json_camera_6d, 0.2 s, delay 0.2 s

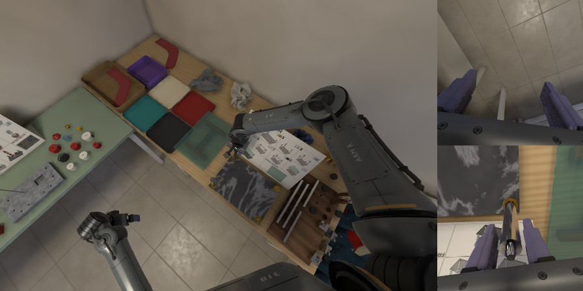R 94 32 893, 0 38 92, -87 -46 19, 38. L -420 349 747, 0 38 92, -96 27 -11, 94. Base. Head -17 68. Camera 986, 0 -38 -92
{"right": {"position": [0.094, 0.032, 0.893], "rotation": [-0.497, 0.803, -0.329, -0.868, -0.459, 0.190], "gripper": 0.038}, "left": {"position": [-0.420, 0.349, 0.747], "rotation": [0.296, 0.883, -0.365, -0.955, 0.274, -0.113], "gripper": 0.094}, "base": [0.000, 0.000, 0.000], "head": [-0.301, 1.179]}

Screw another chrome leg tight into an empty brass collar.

{"right": {"position": [0.093, 0.032, 0.893], "rotation": [-0.257, 0.892, -0.372, -0.966, -0.237, 0.099], "gripper": 0.013}, "left": {"position": [-0.420, 0.348, 0.747], "rotation": [0.296, 0.883, -0.364, -0.955, 0.274, -0.114], "gripper": 0.094}, "base": [0.000, 0.000, 0.000], "head": [-0.300, 1.179]}
